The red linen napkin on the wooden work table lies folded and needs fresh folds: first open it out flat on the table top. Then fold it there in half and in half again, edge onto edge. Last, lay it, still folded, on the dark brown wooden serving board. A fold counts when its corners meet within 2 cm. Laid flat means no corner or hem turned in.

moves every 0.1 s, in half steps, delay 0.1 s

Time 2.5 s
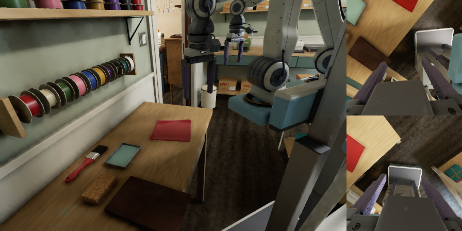C529 R577560495500600500590500544080e637472461 L519560389500600500590500543080e584466407

hold
R500504500 L500504500
R500514500e500514500 L500514500e500514500
R500528500e500530500 L500528500e500530500
R500544500e500544500 L500544500e500544500
R500556500e499550501 L500554500e497550500
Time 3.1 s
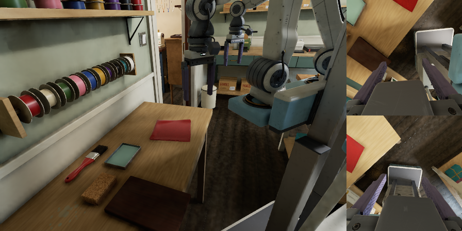C529 R577562495500600500590500544080e637474461 L519562389500600500590500543080e583468407

R500560500e499552501 L500560500e496550499
R500558500e499552501 L500558500e497550500
R500552500e500550500 L500552500e500550500
R500548500e500550500 L500550500e500550500
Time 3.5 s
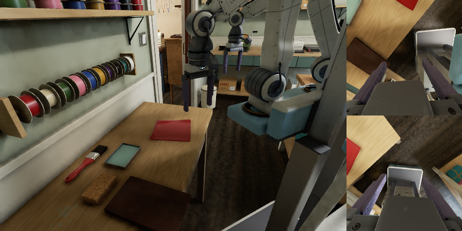C529 R576573495500600500590500544080e636483462 L519572389500600500590500543080e583477407

R500548500e500550500 L500548500e500550500
R500548500e501550499 L500548500e500550500
R500550500e500550500 L500550500e500550500
R500552500e500550500 L500552500e500550500
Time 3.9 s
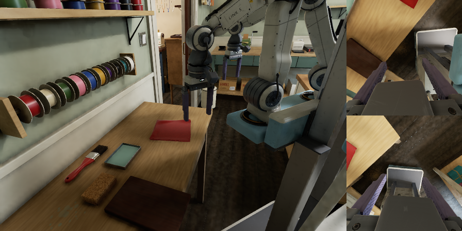C529 R576582495500600500590500544080e636492462 L519581389500600500590500543080e583486407

R500550500e500550500 L500550500e500550500
R501548499e501550499 L500548500e501550501
R501544499e501550499 L500546500e503550500
R500538500e504548499 L501538499e507550501
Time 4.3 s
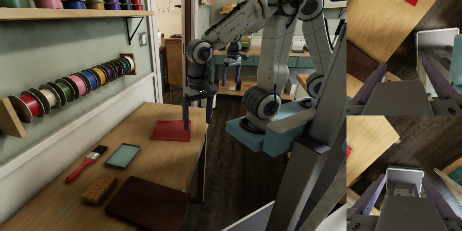C529 R577592495500600500590500544080e637503462 L519591389500600500590500543080e583497407

R500524500e504536499 L501524499e507538501
L500510500
hold
hold
